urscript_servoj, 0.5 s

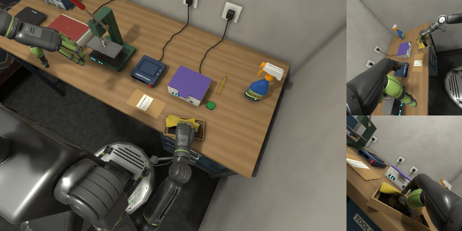R joints -29 20 27 131 73 -40 -40, 381 -290 817, 61 23 -76, 71 26 65, 0, tips 16 37 124, 17 54 125, 7 45 63, -10 43 56, -22 41 51. L joints 112 61 -68 133 -68 76 -155, 302 128 1079, 1 -1 -100, -57 82 -2, 96, tips 15 12 123, 21 -106 124, 4 -106 125, -13 -107 122, -28 -104 102. Torso joints 329. Camera 143 -374 1545, 33 18 -93, 48 -88 0
servoj([-0.5077, 0.3569, 0.4714, 2.2857, 1.2758, -0.7008, -0.7021]) # right
rq_move(255) # right
set_thumb([0.016, 0.037, 0.124]) # right
set_index([0.017, 0.054, 0.125]) # right
set_middle([0.007, 0.045, 0.063]) # right
set_ring([-0.010, 0.043, 0.056]) # right
set_little([-0.022, 0.041, 0.051]) # right
servoj([1.9542, 1.0684, -1.1888, 2.3183, -1.1940, 1.3315, -2.7109]) # left
rq_move(0) # left
set_thumb([0.015, 0.012, 0.123]) # left
set_index([0.021, -0.106, 0.124]) # left
set_middle([0.004, -0.106, 0.125]) # left
set_ring([-0.013, -0.107, 0.122]) # left
set_little([-0.028, -0.104, 0.102]) # left
set_torso([0.329])

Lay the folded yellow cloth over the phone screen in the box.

servoj([-0.4877, 0.4438, 0.4963, 2.3291, 1.0933, -0.8891, -0.4483]) # right
set_thumb([0.016, 0.044, 0.122]) # right
set_index([0.018, 0.047, 0.123]) # right
set_ring([-0.010, 0.044, 0.055]) # right
set_little([-0.021, 0.041, 0.051]) # right
